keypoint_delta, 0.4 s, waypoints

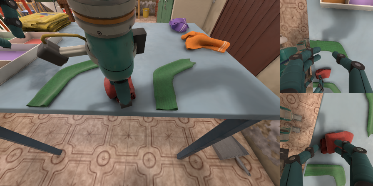R -47 173 165, -8 97 24, -33 -25 91, 42, tips 0 -29 145, 12 29 147, -12 29 147. L -273 75 223, 0 100 1, 3 -1 100, 30, tips 0 24 146, 12 -23 147, -12 -22 147. Base. Head 0 49. Camera 213, 0 75 66, 100 0 0

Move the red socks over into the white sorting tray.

R529497519504499494462503469t500500500m500500500 L500500500500500504500500495t500500500i500500500m500500500 B500500500
